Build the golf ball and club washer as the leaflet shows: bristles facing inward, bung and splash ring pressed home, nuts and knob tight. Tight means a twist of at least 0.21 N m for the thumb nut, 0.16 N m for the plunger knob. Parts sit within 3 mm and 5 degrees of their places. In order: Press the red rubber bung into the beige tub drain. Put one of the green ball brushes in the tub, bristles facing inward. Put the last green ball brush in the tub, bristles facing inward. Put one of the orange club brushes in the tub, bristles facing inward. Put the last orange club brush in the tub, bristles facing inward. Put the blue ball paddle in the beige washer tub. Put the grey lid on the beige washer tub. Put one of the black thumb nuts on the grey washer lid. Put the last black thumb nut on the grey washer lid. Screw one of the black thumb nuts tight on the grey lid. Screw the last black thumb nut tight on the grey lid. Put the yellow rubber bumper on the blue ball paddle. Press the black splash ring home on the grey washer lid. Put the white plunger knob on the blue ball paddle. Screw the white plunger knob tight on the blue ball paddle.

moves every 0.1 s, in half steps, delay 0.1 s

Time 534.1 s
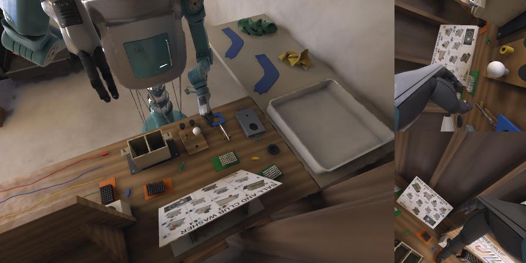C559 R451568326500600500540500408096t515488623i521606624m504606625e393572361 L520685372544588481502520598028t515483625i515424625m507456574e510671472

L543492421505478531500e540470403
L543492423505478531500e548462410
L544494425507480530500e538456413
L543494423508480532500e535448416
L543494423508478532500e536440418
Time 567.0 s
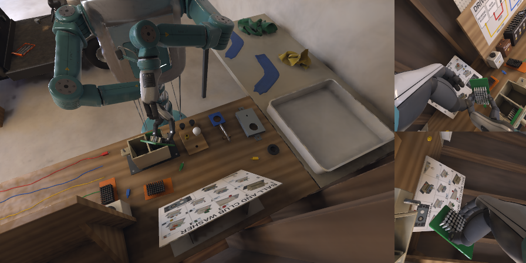C559 R464658338485540410591471471042t515518624i521575625m504575625e390616358 L464623344500600500485500599035t515478625i521429625m504428625e519595409

R496506522478480518500e505488497
R495506521478480518500e504490498
R497504520478480518500e493500499
R495504521480480517500e482512500
R495504521480480517500e476516501
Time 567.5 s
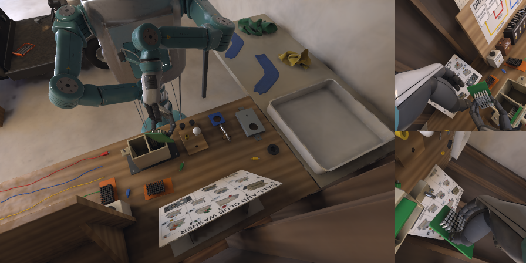C559 R464659344498520402598483494042t515518624i521575625m504575625e388615358 L464624345500600500485500599035t515478625i521429625m504428625e519595409

R495504521477478516500e474516502
R498504522477480516500e474514502
R498504517482484514500e475516504
R497502511486488512500e474514502
R497502506492492506500
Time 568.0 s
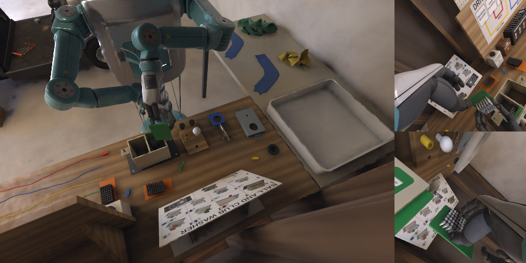C559 R464659349513503401599498513042t515518624i521575625m504575625e382619358 L464624345500600500485500599035t515478625i521429625m504428625e519595409

hold
hold
hold
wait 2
R502500499
R504500498 L502500499
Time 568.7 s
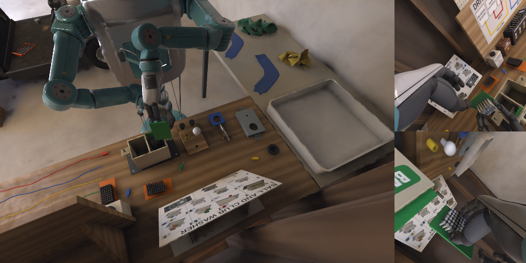C559 R463659349515500401599500515042t515518624i521575625m504575625e381620358 L464624345500600500485500599035t515478625i521429625m504428625e519595409

hold
hold
hold
L502520499
L502542499501502502500
L502552499503502501500
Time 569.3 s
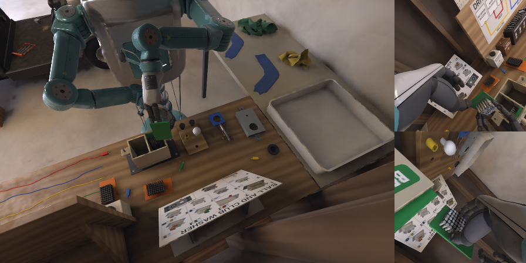C559 R464659349515500401599500515042t515518624i521575625m504575625e381620358 L465625344500600500485500599035t515478625i521429625m504428625e519596409

L500550500
L499542498
L499536498
L500532500
L500526500
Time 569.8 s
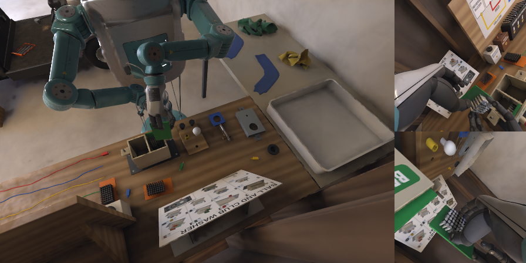C559 R464659349515500401599500515042t515518624i521575625m504575625e381620358 L465638344500600501486499599035t515478625i521429625m504428625e520604410

L500514500
hold
L502500499
Rt501535489i500477494m500486496 Lt500493500i500505500m500505500
hold
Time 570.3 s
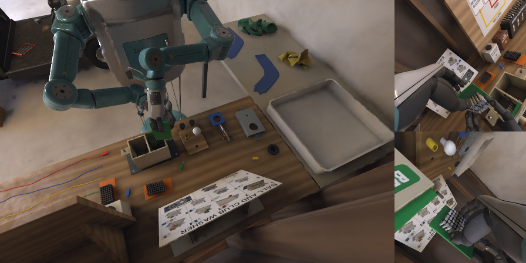C559 R464659349515500401599500515042t515518624i522575625m504575625e381620358 L465640344500600501486499599032t515477625i521430626m504429625e521605410

Lt500493500i500506500m500505500
Lt500494500i500506500m500505500
Lt500495500i500506500m500505500
Lt500494500i500506500m500505500
Lt499494500i500506500m500505500
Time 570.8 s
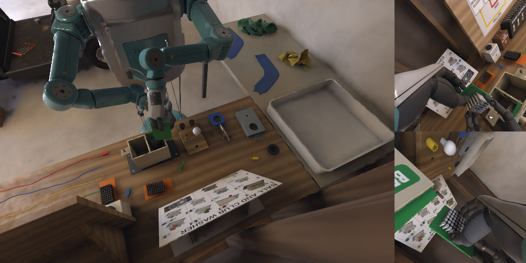C559 R464659349515500401599500515042t514518624i522575625m504576625e381620358 L465640344500600501486499599013t516467625i521440626m504438625e521605410

Lt499494500i500506500m500505500
Rt504535489 Lt500494500i500506500m500505500
Li500507499m500505500
R500498500 Lt500499499i500501499m500505500
Lt501491497i499507498m500502499
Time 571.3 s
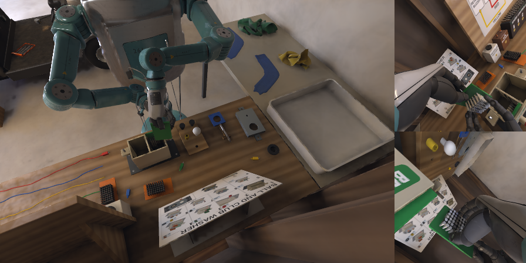C559 R464659349515501401599500515042t514518624i523575625m504576625e381620358 L465640344500600501486499599003t515463626i521445626m504445626e521605410

Lt502477491i499514494m500504497
Lt504466484i498522490m500508495
Lt504463481i498525488m501511494
Rt503527493i498482496m500489497
Rt501509499i499494499m500496499
R501500502t500499500i500501500m500501500 Li498525487
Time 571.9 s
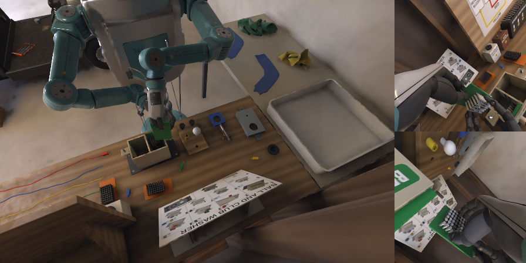C559 R464659349515500401599500515042t514518624i522575625m504576625e381619358 L465640344499600501486499599000t515460625i521446626m505445625e521605410

R500498504t500499500i501501500m500501500
Rt500499500i501502500m500502500
R499498503t500498500i500502500m500502500
R497500508t500494500i500505500m500505500
R495500534t500489500i499510500m500510500
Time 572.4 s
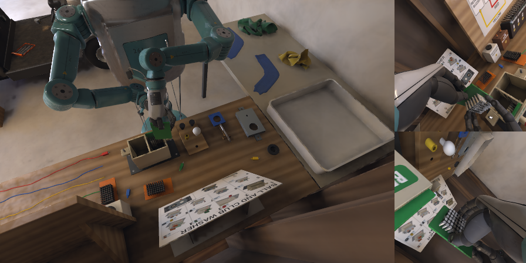C559 R464658350515500401599500515049t514515625i523578625m504579626e381620358 L465640344500600501486499599000t515460625i522446626m506445625e521605410

R487502557502500499500t501487500i499514500m500514500e498534513
R459506537511500499500t501489500i499512500m500512500e454528511
R427508498521502498500m500506500e412496505 L497500499
R409510464528502497500e376474508 L489508492500492500500
R404508446529502496500e360462521 L482516487500482500500
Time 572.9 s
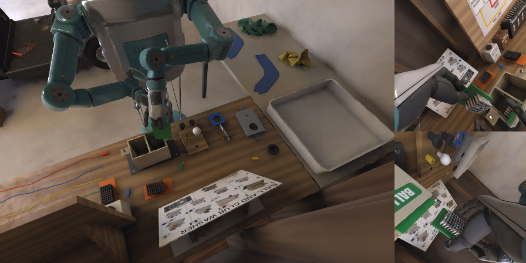C559 R453660356515511402599498515079t515500625i521594626m504594626e366622361 L465641344499600501485499599000t515460625i522447626m506445625e519605410

R405508439531502495500e363450531 L473522483499474498500t506464481i497523488m499511494e455498483
R409508437531502495500e375444542 L469522480497470499500e447488480
R411508438532502497500e381454557 L475520482497474499500e450486486
R411506438532502497500 L479514486500480500500e461490491
R411506438532502497500 L489506492500488500500e474494493
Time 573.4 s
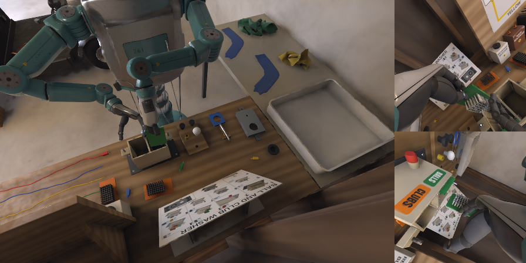C559 R429663340514537408599490511080t515499625i521594626m504594626e333609373 L458646339500600500464500593000t515460625i522447626m504445625e507603406

R412506440529502496500 L496502497e493500499
R423506448525502496500
R440506459520502499500
R468506478511502499500
R489502492504500500500
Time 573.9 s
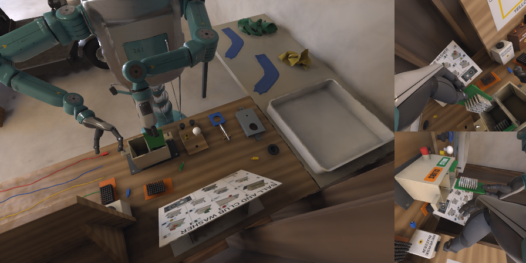C559 R409666327513556419599486506080t515499625i521594626m504594626e321603386 L457647339500600500460500592000t515460625i522447626m504445625e506603405

hold
R500500500500500500500
hold
hold
L500502500499498498500
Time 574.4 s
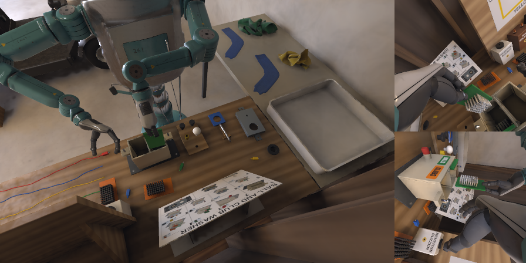C559 R409666327514557419599485506080t515499625i521594626m504594626e320603386 L457647338500600500460500592000t515460625i522447626m504445625e506603405

L500506500499492498500
L497508499499488498500
L496510500500488496500
L496510500500492496500
L497510499499494498500
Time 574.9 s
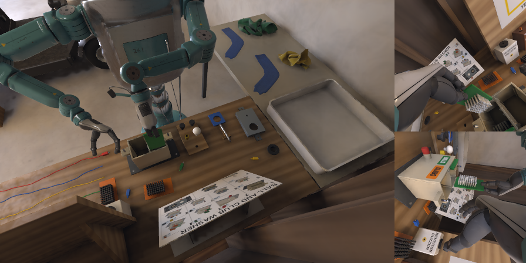C559 R409666327514557419599485506080t515499625i521594626m504594626e320603386 L457648338502600500454501589000t515460625i522447626m504445625e504604405

L499510498
L500510500
L498510501
L501512502
L501510502
